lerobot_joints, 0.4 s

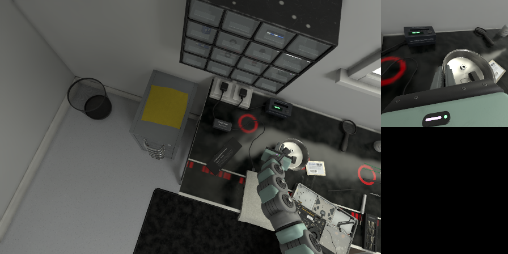R joints -38 -6 22 20 -14 -18 -113, 602 -153 808, 69 -39 -61, -21 -92 34, 7. Torso joints 455. Base. Camera 289 314 1719, 28 -3 -96, 28 -95 12
{"j1.pos": -37.9, "j2.pos": -5.7, "j3.pos": 21.8, "j4.pos": 20.3, "j5.pos": -13.5, "j6.pos": -17.7, "j7.pos": -112.7, "grip.pos": 6, "t1.pos": 455.0, "forward.pos": 0.0, "left.pos": 0.0, "turn_left.pos": 0.0}

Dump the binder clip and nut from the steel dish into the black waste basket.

{"j1.pos": -29.8, "j2.pos": -7.4, "j3.pos": 27.8, "j4.pos": 26.4, "j5.pos": -3.1, "j6.pos": -22.3, "j7.pos": -116.7, "grip.pos": 0, "t1.pos": 455.1, "forward.pos": 0.0, "left.pos": 0.0, "turn_left.pos": 0.0}
